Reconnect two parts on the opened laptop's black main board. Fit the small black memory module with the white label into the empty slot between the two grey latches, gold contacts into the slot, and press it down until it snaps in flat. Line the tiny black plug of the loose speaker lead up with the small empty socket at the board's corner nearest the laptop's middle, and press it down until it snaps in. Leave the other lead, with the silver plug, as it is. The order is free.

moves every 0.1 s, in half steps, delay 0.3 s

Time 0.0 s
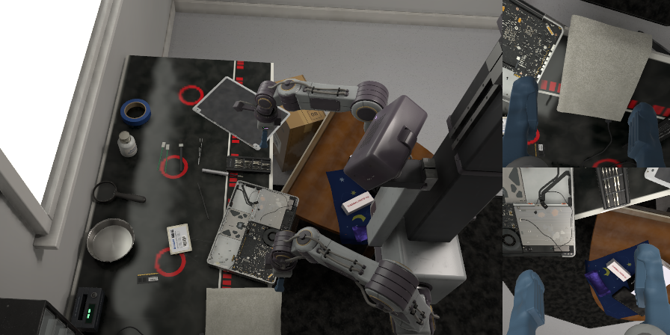C558 R524805465500600500503500600072e586738445 L533818359500600500497500400072e582737326

hold
B501501496
B504502486
B507504472
B511506458
B515508446
B518510437
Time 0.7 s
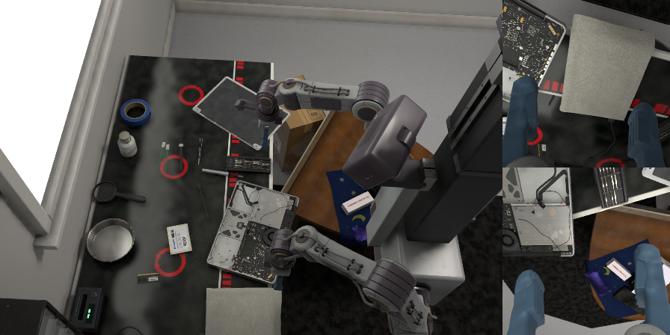C558 R525805467500600500506500600072e587738445 L532818361500600500494500400072e581737326

B519511430
B520511425
B521511423
B520511425
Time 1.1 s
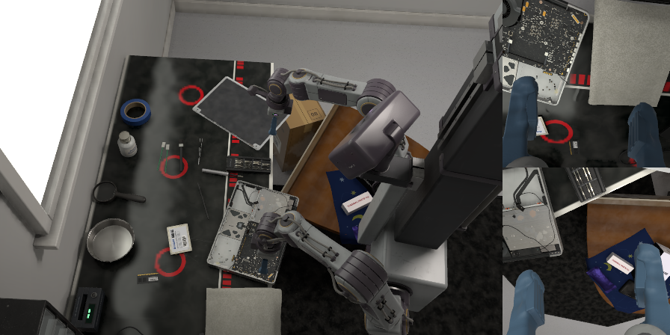C558 R536805481500600500525500597072e593738448 L522818375500600500475500403072e562737332

B519510429
B517509436
B515508446
B512507457
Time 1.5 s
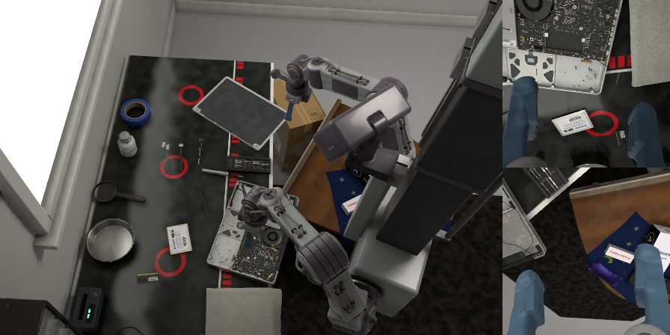C558 R551805493500600500546500589072e600738449 L515818393500600500454500411072e545737343

B507504470
B502501485
hold
hold
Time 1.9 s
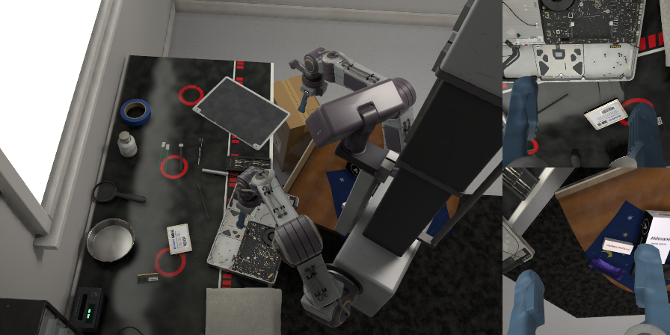C558 R561804499500600500556500583072e603738449 L512818405500600500444500417072e536737350

hold
hold
hold
R500502500 L500502500
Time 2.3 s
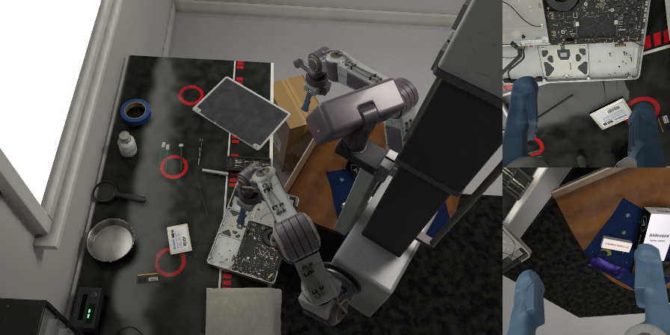C558 R563805500500600500558500582072e604738449 L513818406500600500443500418072e535737351

R500510500e500510500 L500510500e500510500
R500526500e500526500 L500526500e500526500
R500544500e500542500 L500544500e500544500
R500562500e499554503 L500562500e497556503
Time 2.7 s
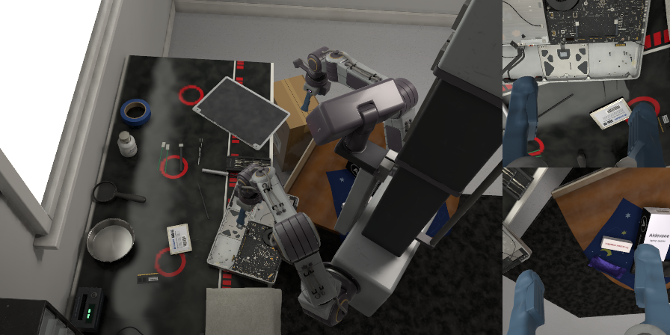C558 R563805500500600500558500582072e604738449 L513818406500600500443500418072e535738351

R500568500e499558503 L500568500e497560503
R500568500e499560503 L500568500e496560502
R500562500e500558500 L500562500e498560501
R500558500e500558500 L500558500e500558500
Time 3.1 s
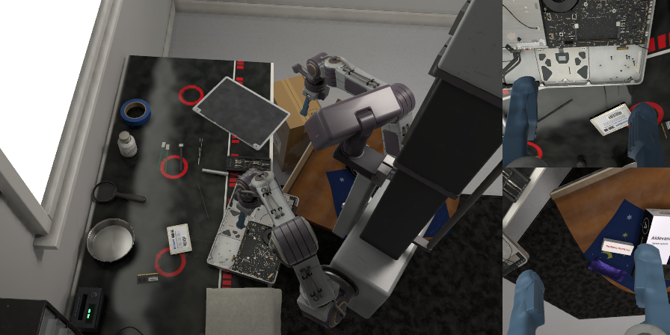C558 R563813500500600500558500582072e604745449 L513826406500600500442500418072e535745352

R500556500e500558500 L500556500e502558499
R500548500e501558497 L500550500e503556497
R500536500e503548497 L500536500e505546496
hold
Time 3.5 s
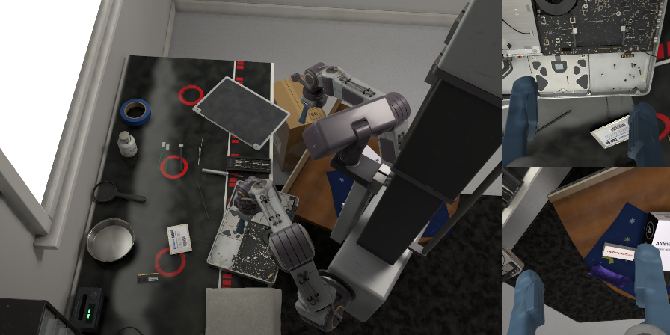C558 R563823500500600500558500582072e604754449 L513836406500600500442500418072e534754352

hold
hold
hold
hold
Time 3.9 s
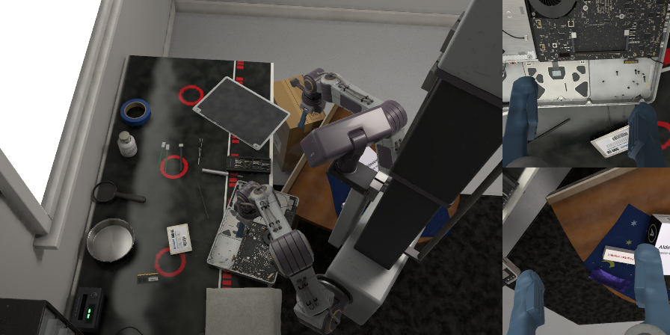C558 R563827500500600500558500582072e604760449 L513840406500600500442500418072e535760351

L461514487506514504460
L420526475512528508460
L385536465518538510460
L372540460519542513464
L367542460521544512500
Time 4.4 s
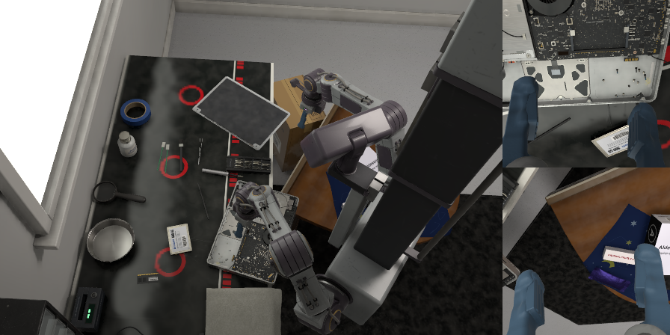C558 R563827500500600500558500582072e604760449 L509842405499600502438501422065e534760350

L366542458522546514500
L365542459522546514500
L364542457520546515500
L364542457520544515500
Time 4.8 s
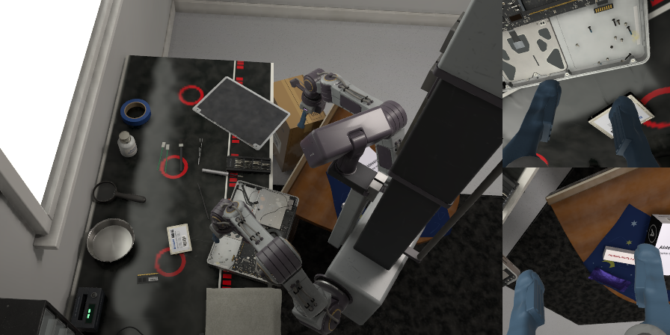C558 R563827500500600500558500582072e604760449 L489848399495599514422505438031e525764347

L366542456520544515500
L366542458522544514500
L369544459522544514500
L376544460520542515500
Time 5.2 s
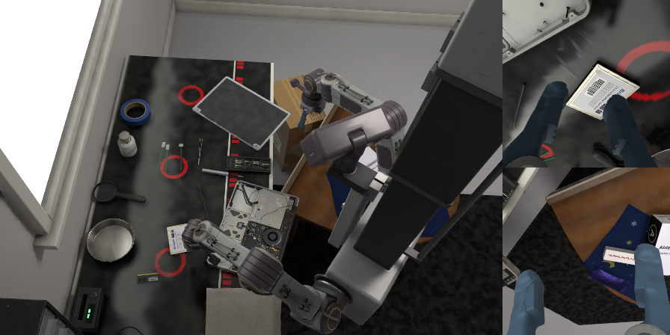C558 R563827500500600500558500582072e604760449 L471853393494597524410505457029e518769344

L388546461517536514500
L405546464511524510500
L418548469
L429550475
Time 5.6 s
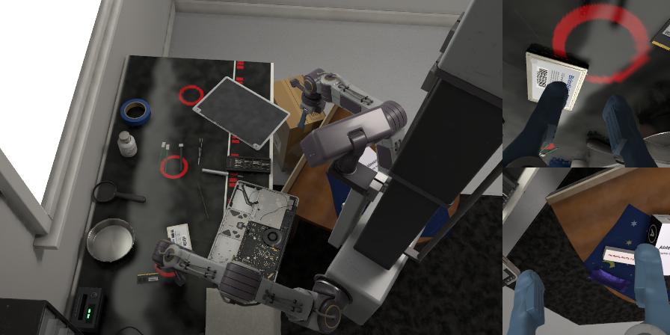C558 R563827500500600500558500582072e604760449 L449861387495593537402502482029e504783340

L441548481
L458536486
L476522491501500502500
hold
